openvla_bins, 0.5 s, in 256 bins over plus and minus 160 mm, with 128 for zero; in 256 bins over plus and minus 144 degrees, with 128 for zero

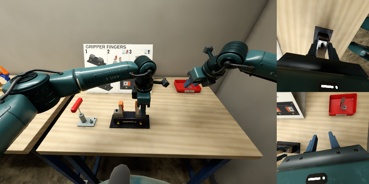R 241 -36 518, -13 33 93, 97 -13 18, 38. L 20 79 502, 0 77 63, -3 63 -77, 34. Base. Head -8 39. Camera 469, 0 -78 -63

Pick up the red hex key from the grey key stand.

128 128 128 128 128 128 88 127 100 106 128 128 128 78 128 128 128 128 128
